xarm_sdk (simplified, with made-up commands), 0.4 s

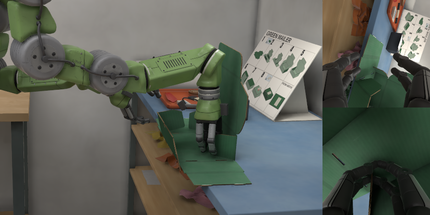R 565 -55 17, 8 -2 -100, 55 83 3, 0, tips 18 -1 144, 18 8 145, -18 -5 141, -18 -17 142. L 442 212 67, 83 29 -48, 42 25 87, 70, tips 19 43 147, 18 -43 146, -18 -43 146, -18 43 146. Base. Camera 94 -1412 531, 22 94 -27, 97 -22 5
right.set_servo_cartesian([565.4, -54.8, 17.0, 178.4, 4.5, 146.4])
right.set_gripper_position(0)
right.move_thumb(18.2, -1.0, 144.1)
right.move_index(18.4, 7.8, 144.7)
right.move_middle(-18.4, -5.0, 140.8)
right.move_ring(-18.4, -17.5, 142.4)
left.set_servo_cartesian([441.8, 211.9, 67.2, 118.8, 4.8, 112.0])
left.set_gripper_position(469)
left.move_thumb(18.5, 42.8, 146.7)
left.move_index(18.4, -42.8, 146.5)
left.move_middle(-18.4, -43.1, 146.4)
left.move_ring(-18.4, 42.5, 146.5)
base.move(0.0, 0.0, 0.0)

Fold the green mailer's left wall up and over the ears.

right.set_servo_cartesian([557.6, -60.1, -5.6, 180.1, 4.4, 147.1])
right.move_thumb(18.3, 26.5, 124.6)
right.move_index(18.4, -36.1, 113.5)
right.move_middle(-18.4, -33.7, 117.6)
right.move_ring(-18.4, 14.8, 125.3)
left.set_servo_cartesian([446.1, 214.9, 38.3, 108.2, 10.4, 121.5])
left.set_gripper_position(470)
left.move_thumb(18.5, 42.3, 146.6)
left.move_index(18.4, -42.4, 146.3)
left.move_middle(-18.4, -42.6, 146.4)
